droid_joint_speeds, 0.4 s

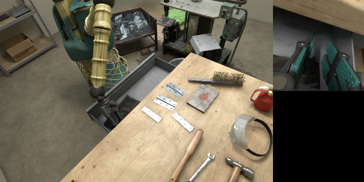R joints 149 34 -80 105 -66 38 -124, 284 -1019 817, 41 -61 -68, -76 -64 11, 26. Torso joints 408. Camera 469 -1481 1673, -7 63 -77, 99 -4 -13

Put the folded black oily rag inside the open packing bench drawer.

[-0.01, 0.03, 0.02, -0.02, 0.04, -0.01, -0.04, 0.77, 0.001]
